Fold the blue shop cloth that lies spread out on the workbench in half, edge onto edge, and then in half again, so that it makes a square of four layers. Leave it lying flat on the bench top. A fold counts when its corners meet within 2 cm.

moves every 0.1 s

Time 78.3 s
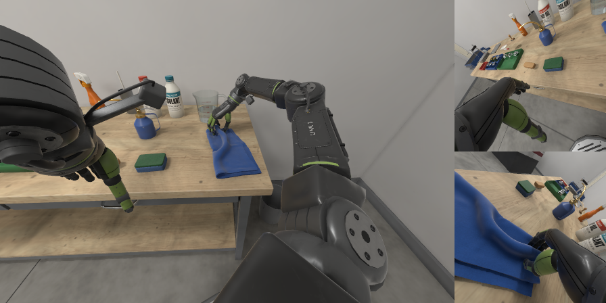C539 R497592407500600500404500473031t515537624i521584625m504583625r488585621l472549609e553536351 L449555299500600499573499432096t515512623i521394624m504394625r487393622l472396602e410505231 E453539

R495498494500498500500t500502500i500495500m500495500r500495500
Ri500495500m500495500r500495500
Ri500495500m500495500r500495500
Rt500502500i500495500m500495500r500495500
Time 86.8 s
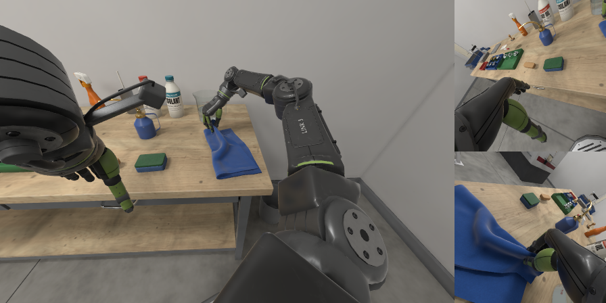C539 R488585402500600500410500457000t516540626i522554627m502551626r488547621l472549610e545534352 L449555299500600499573499432096t515512623i521394624m504394625r487393622l472396602e410505231 E453539

R483490493
R485493494
R492495495
R498497497
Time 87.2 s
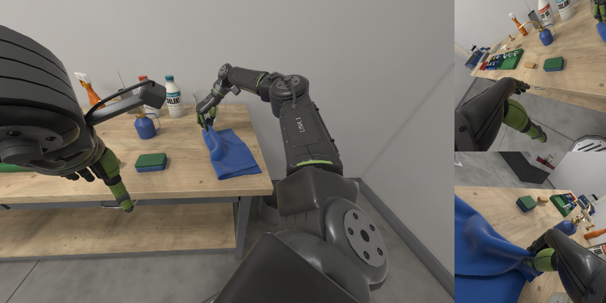C539 R483583401500600500410500457000t516540626i522554627m502551626r488547621l472549610e542532352 L449555299500600499573499432096t515512623i521394624m504394625r487393622l472396602e410505231 E453539

hold
hold
R498509500499504502500
R496519502499507503500
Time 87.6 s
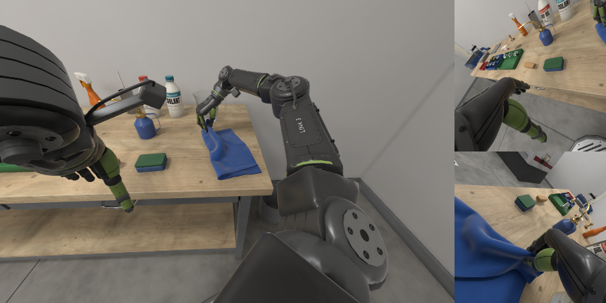C539 R482586401499600499408498461000t516540626i522554627m502551626r488547621l472549610e543533352 L449555299500600499573499432096t515512623i521394624m504394625r487393622l472396602e410505232 E453539

R498521504499506502500
R501517504
R502513502e497505501
R503509500501501501500e500500501
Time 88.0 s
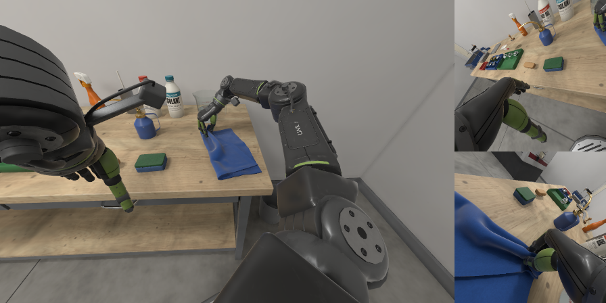C539 R482593403497600499407497464000t516540626i522554627m502551626r488547621l472549610e543537353 L449555299500600499573499432096t515512623i521394624m504394625r487393622l472396602e410505231 E453539

R510506501501505500500t506548471
R518505504500509500500
R523505507499511499500
R523505507500511499500
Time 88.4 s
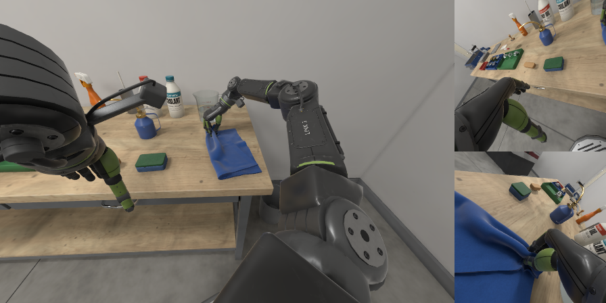C539 R488593406496600499403496477000t516541625i522555627m502551626r488547621l472549610e549536352 L449555299500600499573499432096t515512623i521394624m504394625r487393622l472396602e410505232 E453539

R516505504500507499500
hold
hold
hold
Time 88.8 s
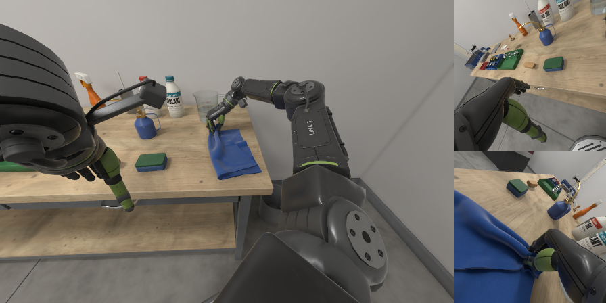C539 R491593406496600500402496481000t515541625i522555627m502552626r488547621l472549610e553536351 L449555299500600499573499432096t515512623i521394624m504394625r487393622l472396602e410505232 E453539

Rt504533483i498487495m502502498r500509500
Rt504498498i499509501m502505499
Rt506474502r500509500
Rt506456502i499509501
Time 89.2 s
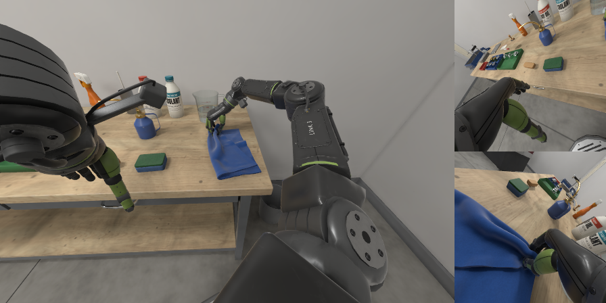C539 R491593406496600500402496481008t519535625i521560627m504556625r488556621l472549610e553536351 L449555299500600499573499432096t515512623i521394624m504394625r487393622l472396602e410505232 E453539

R501504498t503455500i500502499
Rt501458497
Rt500469494i500498498
R504506500i500498499
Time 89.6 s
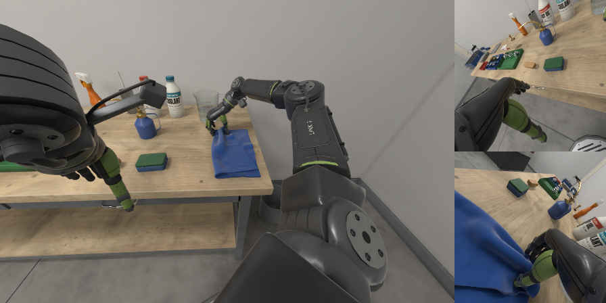C539 R491593406497600500402497481050t520494625i521561626m504556625r488557621l472549610e553535351 L449555299500600499573499432096t515512623i521394624m504394625r487393622l472396602e410505232 E453539

Rt500489497
hold
hold
hold
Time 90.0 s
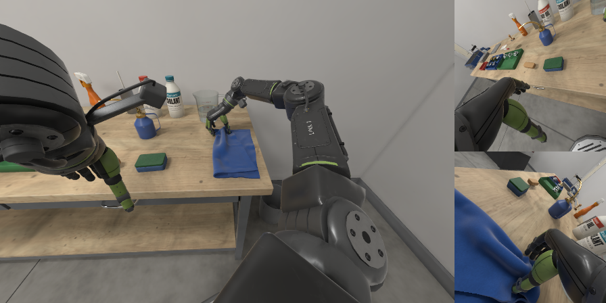C539 R491593406497600500402497481056t520487623i521560626m504556625r488557621l472549610e553535351 L449555299500600499573499432096t515512623i521394624m504394625r487393622l472396602e410505232 E453539

hold
R502489497500503500500
R503476495500505499500
R508471496500506500500
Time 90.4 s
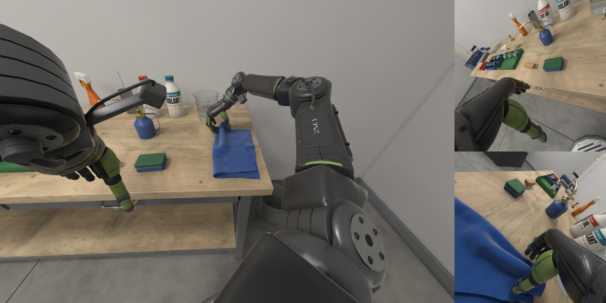C539 R492589405498600500401498485057t520486622i521560626m504556625r488557621l472549610e555533350 L449555299500600499573499432096t515512623i521394624m504394625r487393622l472396602e410505231 E453539

R514473497500506499500
R522479500500506499500
R524485503500506499500
R516492502
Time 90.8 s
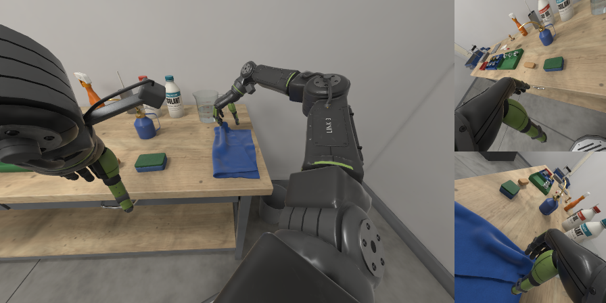C539 R501580406499600500400499495057t520486622i521560626m504556625r488557621l472549610e562531347 L449555299500600499573499432096t515512623i521394624m504394625r487393622l472396602e410505231 E453539

R506497500500501499500
hold
hold
hold
hold
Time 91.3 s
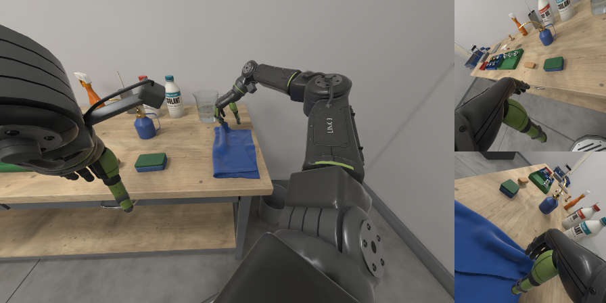C539 R501580406500600500400500495057t520486622i521560626m504556625r488557621l472549610e562531347 L449555299500600499573499432096t515512623i521394624m504394625r487393622l472396602e410505231 E453539

R502498502t495519502i500510500m500513500r500513500l499517501
R503498505l500523500
R504499507t496516501i500508500l501520499
R504499507t499511500
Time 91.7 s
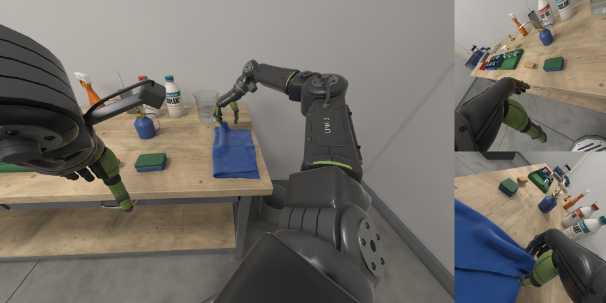C539 R502580408500600500400500495050t515502625i521568626m504568625r488569621l471566610e560531347 L449555299500600499573499432096t515512623i521394624m504394625r487393622l472396602e410505231 E453539

R504498506t500514500
R504498506t500516500
R504498507t500507499i500498499m500499500
R504499506t501518497i499491498m500495499
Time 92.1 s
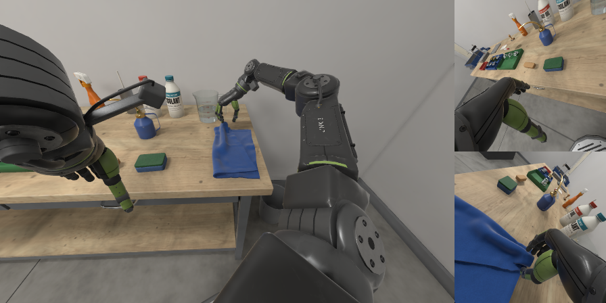C539 R504580412500600500400500495035t515519624i521569625m504569625r488570621l472572609e557531349 L449555299500600499573499432096t515512623i521394624m504394625r487393622l472396602e410505231 E453539

R502499503t500505499i500498499m500499500
Rt501516497i500494499m500497499
Rt500497502i500506502m500503501
hold
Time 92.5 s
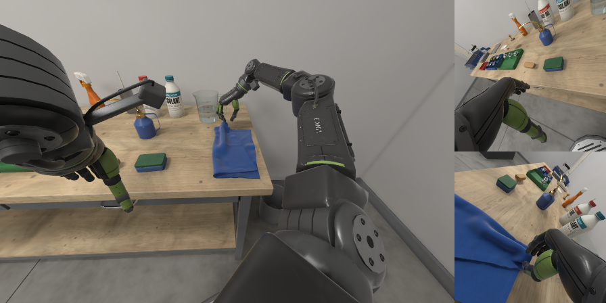C539 R505580414500600500400500495019t516531623i521564625m504566624r488570621l472572609e555532349 L449555299500600499573499432096t515512623i521394624m504394625r487393622l472396602e410505231 E453539

R502499497501499500500t499488502i500510501m500508501r500505500l500505500
R506505490500494501500
R511511483500489502500
R514513479500487502500i500502500
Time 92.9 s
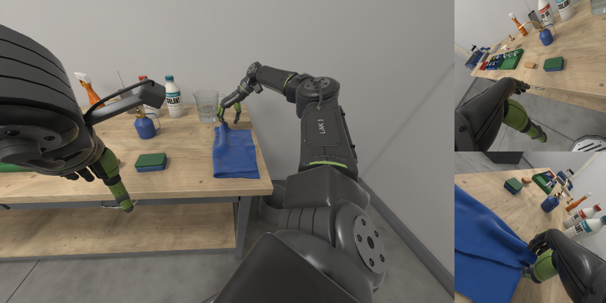C539 R507583410499600500401499486039t515520625i521573626m504574625r488575621l472577609e560533348 L449555299500600499573499432096t515512623i521394624m504394625r487393622l472396602e410505231 E453539

R513514480500487501500
R508516487500492501500
R502517495
R500516498
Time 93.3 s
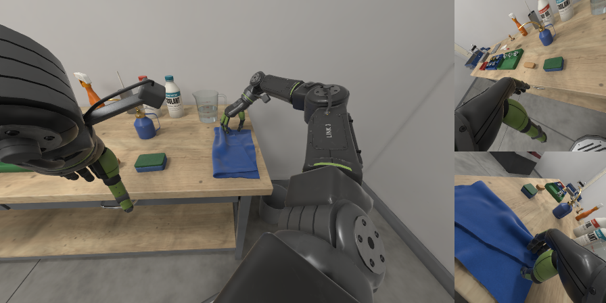C539 R511590405497600500403497474040t515519625i521574626m504574625r488575621l472577609e564537348 L449555299500600499573499432096t515512623i521394624m504394625r487393622l472396602e409505231 E453539

R500513499
R500506499
R501501498
hold
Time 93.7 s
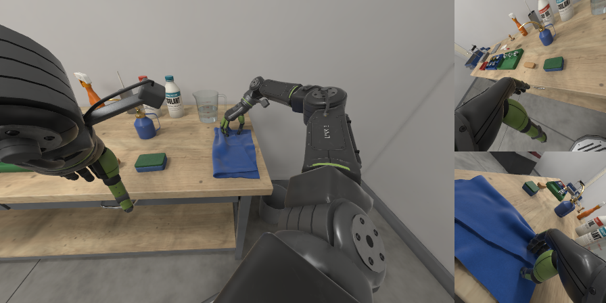C539 R511593405497600500403497474040t515519625i521574626m504574625r488575621l472577609e565538348 L449555299500600499573499432096t515512623i521394624m504394625r487393622l472396602e409505232 E453539

hold
R499501498t501506500i500494500m500495500r500496500l500494500
R498501498
R497501498i500494500m500495500r500496500
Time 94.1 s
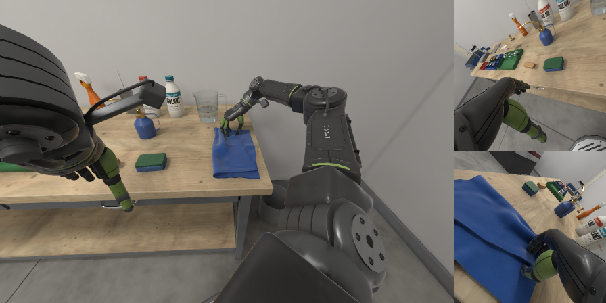C539 R510593405497600500403497474031t515524625i521570626m504570625r488572621l472572609e565538348 L449555299500600499573499432096t515512623i521394624m504394625r487393622l472396602e410505232 E453539

R498501498t500505500i500494500m500495500r500496500l500495500
R498501498t500505500i500494500m500495500r500496500l500495500
R498501498i500494500m500495500r500496500l500495500
R498501498t500505500i500493500m500495500r500496500l500495500
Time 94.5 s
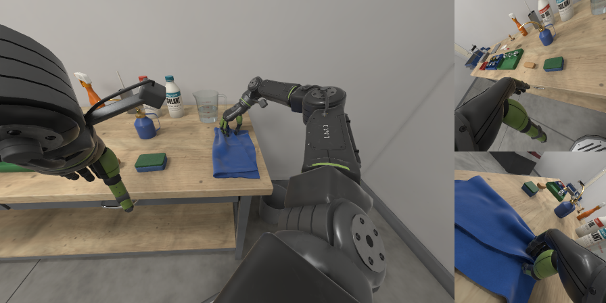C539 R509593405497600500403497474021t515528625i521564626m504565625r488567621l472566609e564538348 L449555299500600499573499432096t515512623i521394624m504394625r487393622l472396602e410505232 E453539

R498501498t500505499i500493499m500495500r500496500l500495500
R498501498500500499500i500493499m500495500r500496500l500495500
R498501498t500505500i500493499m500495500r500496500l501495500
R498501498m500496500r500496500l501495500
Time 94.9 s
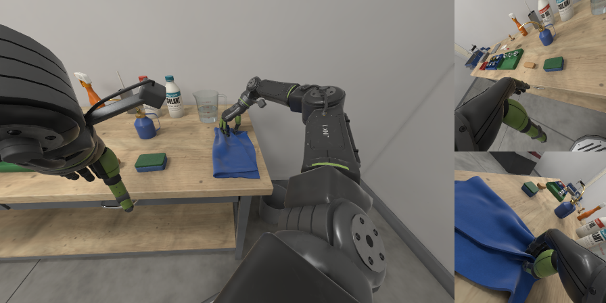C539 R507593404497600500403497474010t515533624i521557625m504559625r488562621l472560609e564538348 L449555299500600499573499432096t515512623i521394624m504394625r487393622l472396602e410505232 E453539

R498501498i500495500m500496500r500496500l500495500
R498501498t500505500i500495500m500496500r500496500l500495500
R498501498t500506500i500495500m500496501r500496500l500495500
Rt500508499i500494499m500495500r500496500l500495500
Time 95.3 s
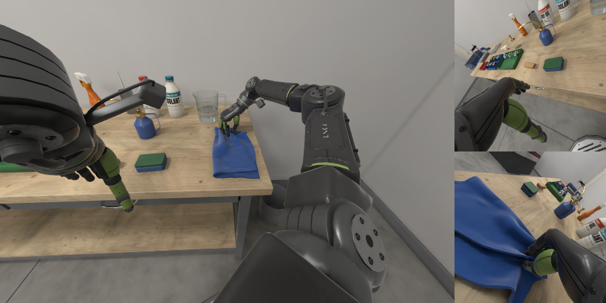C539 R506593404497600500403497474006t516533626i521553626m504555626r488558621l472554609e563538348 L449555299500600499573499432096t515512623i521394624m504394625r487393622l472396602e410505232 E453539

Rt499503499i500493499m500495500r500496500l500495500
Rm500494499r500496500
R501500498i500498499m500494499r500496500
R504493498t500515496i499494498m500497498r500493500
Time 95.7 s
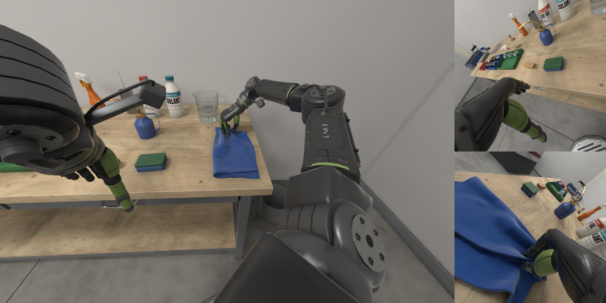C539 R506593404497600500403497474004t515531626i521550625m504550626r487552621l472549609e563537348 L449555299500600499573499432096t515512623i521394624m504394625r487393622l472396602e410505232 E453539

R506486499t503533488i498486494m500494496
R504487499t505547476i497477488m501490493
Rt507549471i498473486m501488493
R500498498
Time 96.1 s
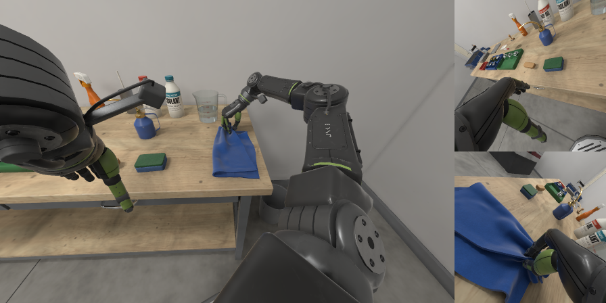C539 R508589404497600500403497474001t516535625i521551626m506551625r487548622l472549609e564536348 L449555299500600499573499432096t515512623i521394624m504394625r487393622l472396602e409505231 E453539

hold
R500500499
R500507499
R500513498t506549472i497472485m499486493
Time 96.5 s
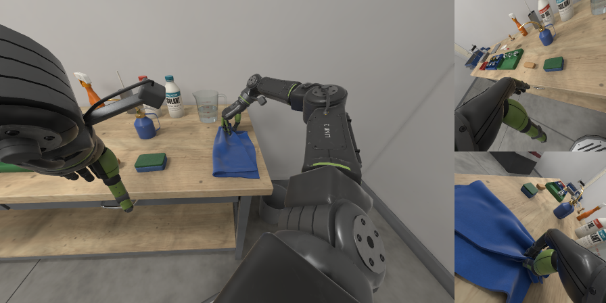C539 R508591404498600500403498474001t516535625i521551626m506551625r487547621l472549609e564537348 L449555299500600499573499432096t515512623i521394624m504394625r487393622l472396602e410505231 E453539

R500510498
hold
Rt506549471
Rm501486492
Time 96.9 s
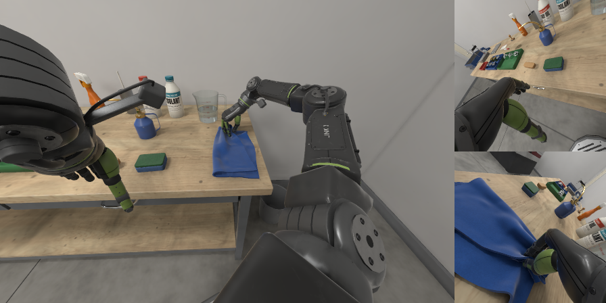C539 R507593404497600500403497474000t516535625i521551626m504550626r487547621l472549609e564538348 L449555299500600499573499432096t515512623i521394624m504394625r487393622l472396602e409505232 E453539

Rt502533485i497476488
Rt495494499
Rt492474500
Rt492474498
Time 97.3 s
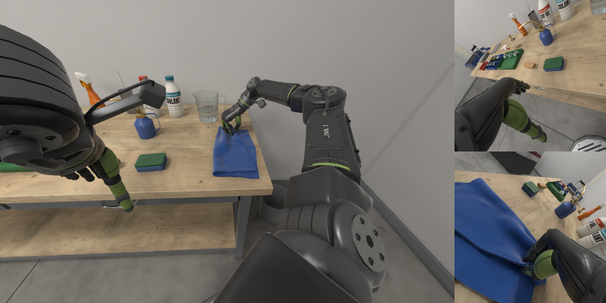C539 R507593404497600500403497474004t511518626i519535619m505539620r488547621l472549609e564538348 L449555299500600499573499432096t515512623i521394624m504394625r487393622l472396602e410505232 E453539

Rt494484498
Rt498494498
hold
hold
hold
